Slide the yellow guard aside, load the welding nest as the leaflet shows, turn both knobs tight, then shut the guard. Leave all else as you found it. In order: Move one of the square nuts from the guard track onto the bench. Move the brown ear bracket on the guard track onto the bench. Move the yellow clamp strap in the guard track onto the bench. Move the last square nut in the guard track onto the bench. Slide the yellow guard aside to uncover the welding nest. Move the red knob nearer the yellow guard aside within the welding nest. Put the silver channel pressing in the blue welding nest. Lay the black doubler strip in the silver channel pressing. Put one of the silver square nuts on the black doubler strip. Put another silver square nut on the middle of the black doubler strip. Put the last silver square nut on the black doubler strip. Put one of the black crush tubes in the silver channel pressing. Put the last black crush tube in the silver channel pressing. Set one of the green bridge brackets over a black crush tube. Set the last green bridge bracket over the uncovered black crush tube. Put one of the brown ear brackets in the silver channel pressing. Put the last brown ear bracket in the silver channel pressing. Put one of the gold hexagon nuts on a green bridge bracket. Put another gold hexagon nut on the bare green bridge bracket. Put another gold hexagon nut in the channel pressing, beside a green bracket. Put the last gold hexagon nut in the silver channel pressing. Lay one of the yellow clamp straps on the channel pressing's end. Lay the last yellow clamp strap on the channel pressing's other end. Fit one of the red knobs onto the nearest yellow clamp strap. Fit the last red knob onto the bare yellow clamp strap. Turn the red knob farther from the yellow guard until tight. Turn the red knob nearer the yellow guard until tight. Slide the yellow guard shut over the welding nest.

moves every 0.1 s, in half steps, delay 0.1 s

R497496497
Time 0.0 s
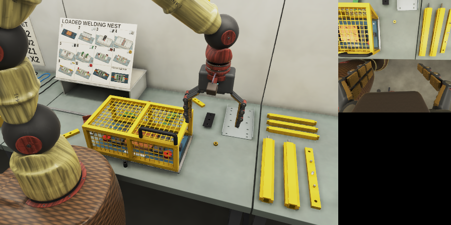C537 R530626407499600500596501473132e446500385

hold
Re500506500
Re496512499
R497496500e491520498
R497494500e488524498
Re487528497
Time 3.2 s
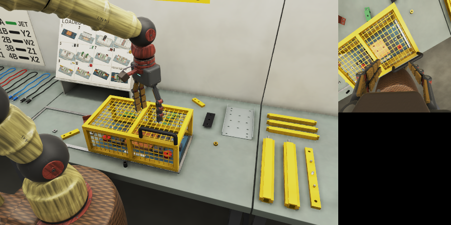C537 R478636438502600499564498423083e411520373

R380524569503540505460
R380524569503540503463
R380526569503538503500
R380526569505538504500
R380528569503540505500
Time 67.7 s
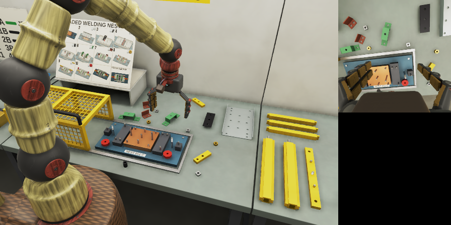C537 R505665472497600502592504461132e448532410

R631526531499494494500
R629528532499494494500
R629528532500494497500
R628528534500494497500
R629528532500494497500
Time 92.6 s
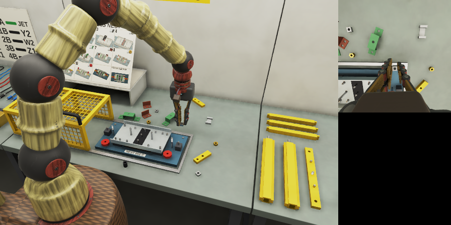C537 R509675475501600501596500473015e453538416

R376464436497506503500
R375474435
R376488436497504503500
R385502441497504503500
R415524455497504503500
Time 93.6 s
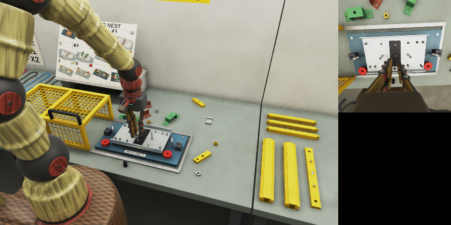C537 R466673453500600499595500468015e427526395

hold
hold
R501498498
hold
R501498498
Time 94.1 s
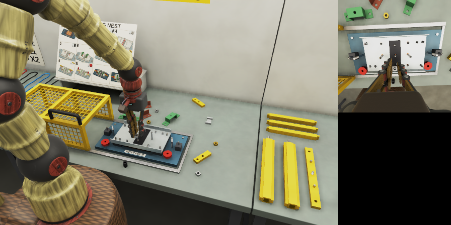C537 R466673453500600499595500468015e427526394

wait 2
R501506496
R502514494500502500500
R504518495
R503518497
R500520497
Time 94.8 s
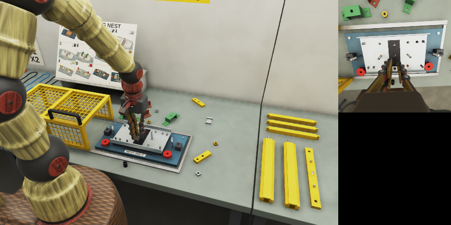C537 R466675452500600499595500467015e428527396

R500520497
R500512497
hold
hold
R498498499500500500510
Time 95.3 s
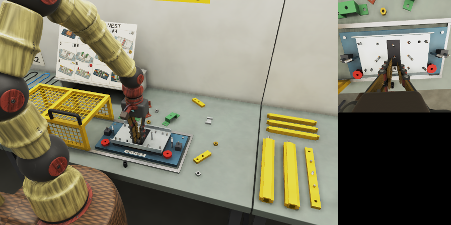C537 R467679452500600499594500467015e430528399

R498498499500500500508
hold
hold
hold
hold
R501494498
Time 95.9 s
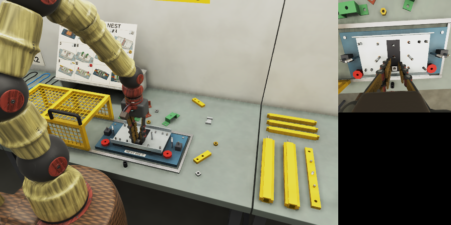C537 R467679452500600500594500467023e430528399

R503470497
R508442494500502500504
R527426481500508500500
R551432464500518500500
R580456447500526500500
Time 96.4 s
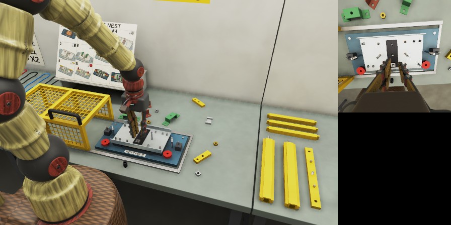C537 R469670451500600500594500465023e426525392

R601480435500534500500
R611506429498536499500
R613524427498536499500
R611538426498536499500
R610542427498538499500
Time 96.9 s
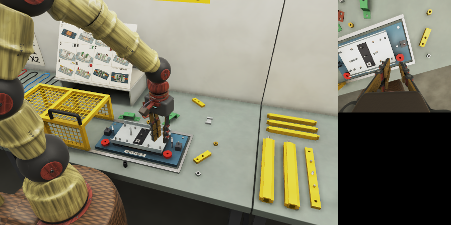C537 R495668434499600501579501439027e436526391

R609546429497536497500
R600550433497534497500
R581550443498528496500
R559544458498522496500
R529528477
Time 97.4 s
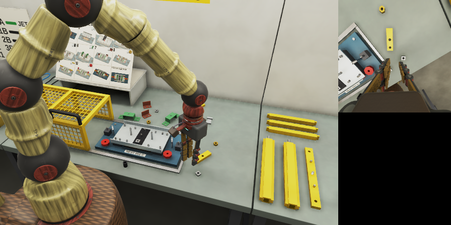C537 R518679420499600501561502420027e453532392

R510510491
hold
hold
hold
hold
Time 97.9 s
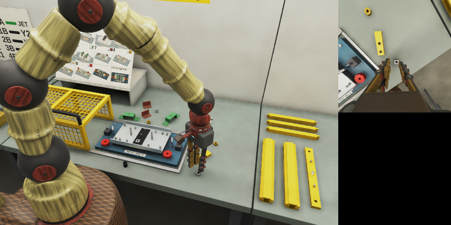C537 R522682417500600500557500418027e457535392

R502516494500504500500
R506530489500508500500
R506536489
R502526494
R497514497
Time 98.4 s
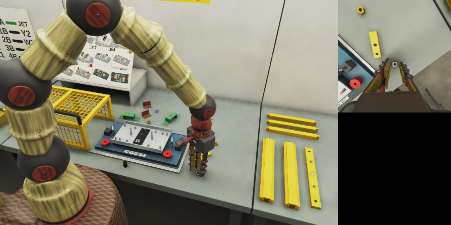C537 R524688416500600500554500416027e461537393

hold
hold
R498498499500500500481
hold
hold
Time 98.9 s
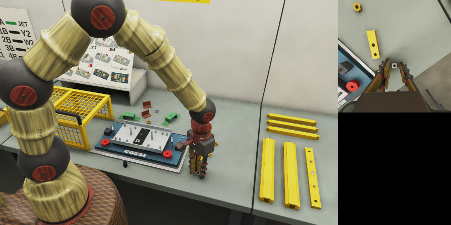C537 R524690416500600500554500416027e463538394

hold
hold
hold
hold
hold
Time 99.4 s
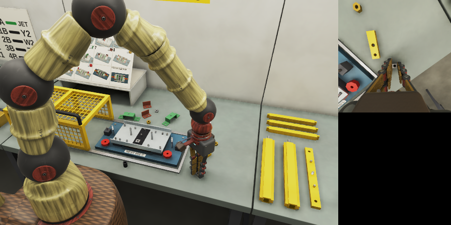C537 R524690416500600500554500416015e463538394

hold
hold
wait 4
R496496499
hold
hold
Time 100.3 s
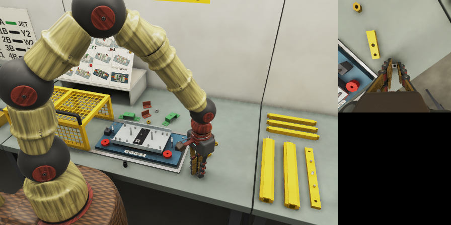C537 R524690416500600500554500416015e463538394

R498496499
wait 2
R484474510500496500500
R468450523500490500500
R440434544501480498500
R416436560500472500500
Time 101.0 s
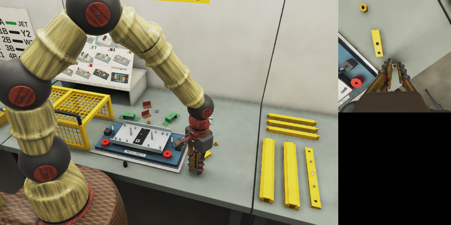C537 R521685418500600500556500417015e458536393

R403440573502466501500
R402444577500464503500
R399450577502464504500
R398456579500464503500
R394464581503464503500
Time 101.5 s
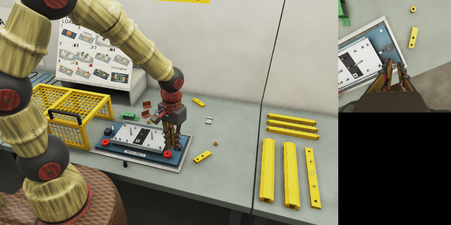C537 R498671435501600499577499436015e438527393

R394476581502464504500
R399490577502464504500
R408506569500468503500
R433526549503476503500
R460538529503486503500
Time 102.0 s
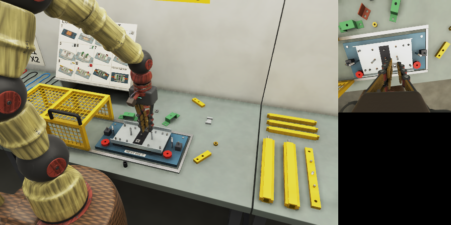C537 R474667455501600499592498462015e428525395

R484528510
R496510502
hold
hold
hold
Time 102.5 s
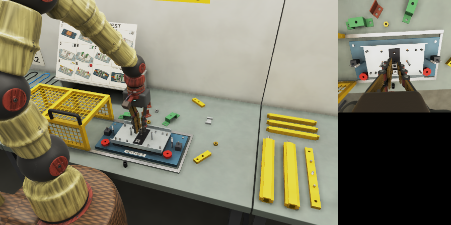C537 R468672459500600500595500468015e429527398

hold
hold
R501500498
hold
hold
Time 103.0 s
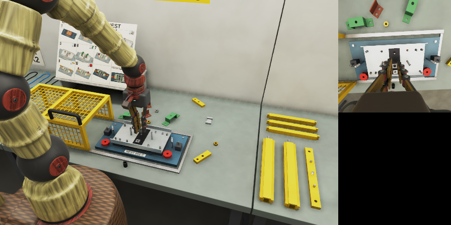C537 R468673459500600500595500468015e429527399

hold
R500508497500498500500
R501520496500496500500
R500530497
R501528498
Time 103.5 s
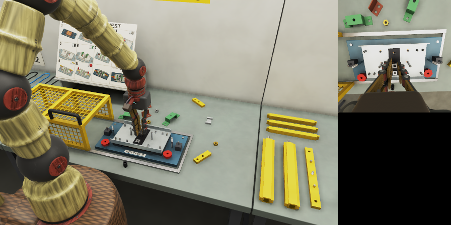C537 R469677459500600500595500469015e431528401

R500518497
R500506497
hold
hold
hold
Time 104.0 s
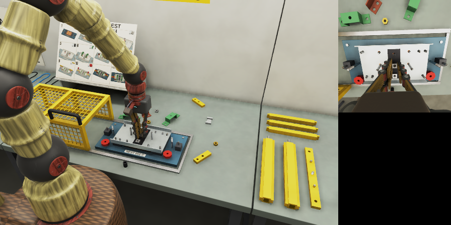C537 R469679458500600500595500469015e432529403

R500498500500500500510
R500496500500500500508
hold
hold
R500498497
hold
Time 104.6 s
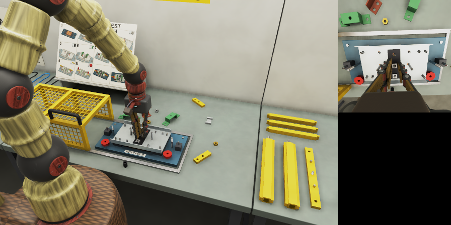C537 R469679459500600500595500469021e432529403

R500492497
R500466497
R500438503500504500504
R504422514500512500500
R508428530500524500500
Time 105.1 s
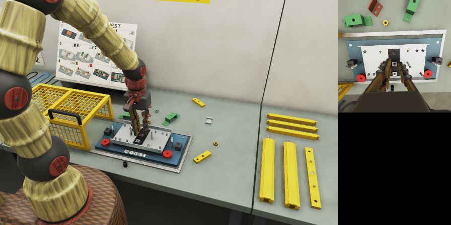C537 R469672459500600500595500467023e428526398

R514458556500540500500
R518488578499556502500
R524514593500566503500
R526522597502570501500
R523526594503572500500
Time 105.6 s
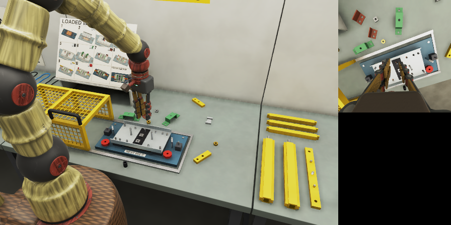C537 R473666477500600499572500431027e434530410

R521524593503572500500
R523526594503572500500
R524526596503572500500
R524528596503570500500
R521530593503568500500
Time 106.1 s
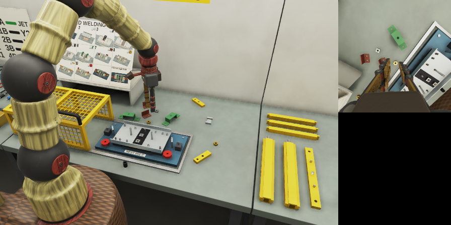C537 R479674501500600499518499402027e442541430

R518540575501558498500
R514542556501542498500
R508528528503522500500
R502508510
R500496497504502498500
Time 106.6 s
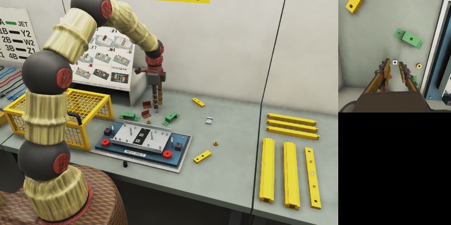C537 R483682516499600499481498402027e446549441

hold
hold
hold
R497516497
R495532493500502500500
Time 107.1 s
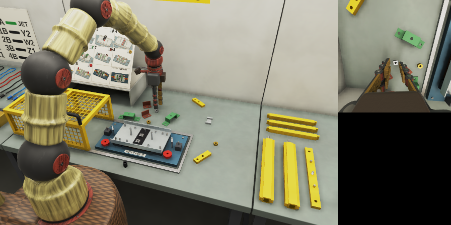C537 R483682516500600500480500402027e446549441

R495536493
R500524497
R500512497
hold
hold
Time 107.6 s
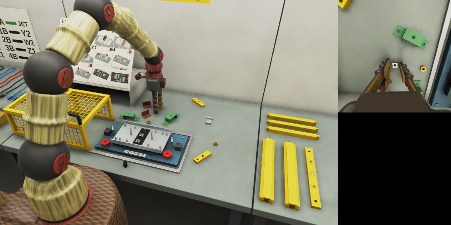C537 R482690515500600500479500402027e447552443

R498496499500500500481
R498498499
hold
hold
hold
R500496497
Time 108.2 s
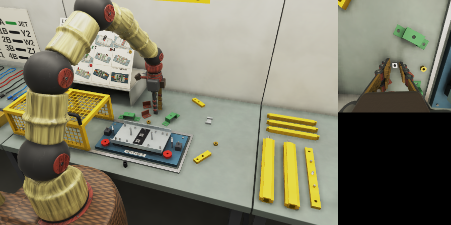C537 R482690516500600500479500402026e447552443

hold
hold
hold
hold
hold
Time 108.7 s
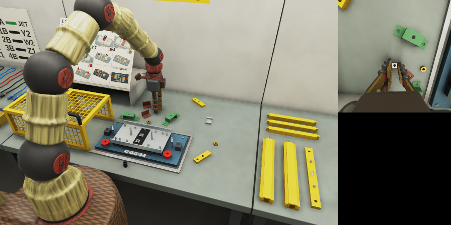C537 R482690515500600500479500402015e447552443

hold
hold
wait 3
R496468489500494500500
R494442476500484500500
R492432457500466500500
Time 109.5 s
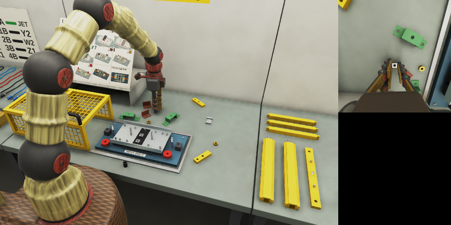C537 R482687515500600500482500402015e447551442

R486448436500448500500
R483464423500436500500
R483472418497430500500
R482476415497428500500
R481476417497428500500
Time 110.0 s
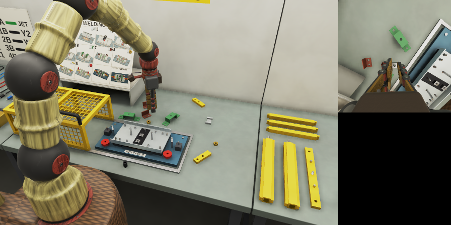C537 R478675496500600501537501407015e440538425

R481478414497428500500
R481480414498426499500
R481484414498426499500
R481490417497428500500
R484496429497440500500
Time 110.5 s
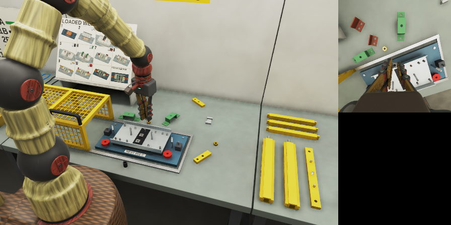C537 R473672476501600501582500443015e435531411

R488502446499454502500
R494502469499472502500
hold
hold
hold
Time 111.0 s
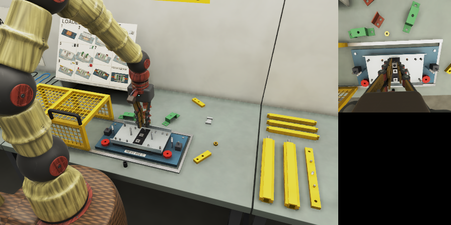C537 R471672467499600500595501468015e432529405

hold
R498504496
R499514494
R500520497
R501518498
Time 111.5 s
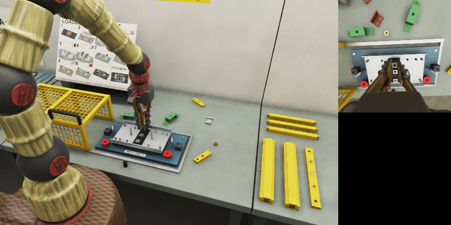C537 R471675467499600500595501468015e433529405

R500518497
R498520496
R500514497
hold
hold
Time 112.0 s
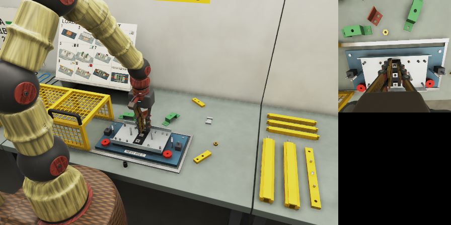C537 R471679467499600500595501468015e435531408

hold
R498498499500502500510
R498498499500502500508
R498498499500500500500
hold
hold
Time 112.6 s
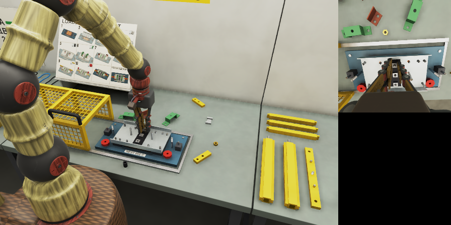C537 R471679467499600500595501467017e435531408

hold
hold
hold
R500482497
R500456497
